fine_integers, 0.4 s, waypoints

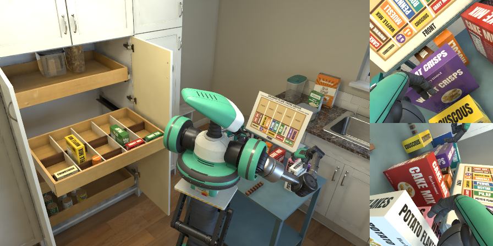R 584 -377 989, 49 -13 -86, 27 96 0, 61, tips 15 9 124, 24 85 126, 6 85 125, -10 40 66, -22 39 60. L 578 12 973, 1 0 -100, -95 30 -1, 60, tips 15 -10 125, 23 -84 126, 6 -84 125, -10 -40 66, -22 -39 60. Base. Camera -1142 -456 2153, 76 41 -50, 49 -87 4
58424,-37687,98874,3602,25907,-908,6118,1497,880,12447,2358,8494,12554,616,8502,12528,-1009,3993,6611,-2153,3879,5973,57802,1174,97333,-18544,25286,-78,5952,1535,-969,12460,2333,-8399,12561,618,-8443,12516,-989,-4019,6640,-2150,-3895,5997,0,0,0

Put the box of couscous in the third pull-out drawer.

58476,-37699,95880,3607,25900,-911,6161,1507,851,12448,2355,8480,12554,614,8486,12531,-1014,3989,6603,-2125,3932,5926,57806,1094,92333,-18438,25371,-33,5981,1548,-941,12462,2336,-8411,12561,668,-8429,12567,-1017,-4023,6673,-2116,-3925,6024,8,-9,1
